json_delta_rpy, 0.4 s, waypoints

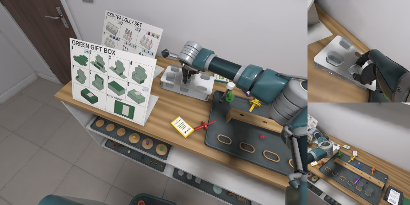R 677 -12 974, -1 -5 -100, 98 -18 0, 23, tips 15 24 124, 23 61 126, 6 62 125, -10 43 56, -22 41 51. Base. Head 15 52. Camera 128 17 1444, 59 16 -79, 25 -97 0

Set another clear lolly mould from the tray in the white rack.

{"arm": {"position": {"x": 0.0, "y": 0.0, "z": -4.0}, "rotation": {"roll": -0.1, "pitch": -0.2, "yaw": 0.3}, "grip": 0.09, "thumb": {"thumb_x": 1.1, "thumb_y": 9.4, "thumb_z": -2.0}, "index": {"index_x": -0.6, "index_y": -6.3, "index_z": -2.1}, "middle": {"middle_x": 0.0, "middle_y": -2.7, "middle_z": -0.6}, "ring": {"ring_x": -0.2, "ring_y": -0.2, "ring_z": -0.2}, "little": {"little_x": 0.7, "little_y": -0.8, "little_z": 0.7}}, "base": {"forward": -0.1, "left": 0.1, "turn_left": 0.0}}
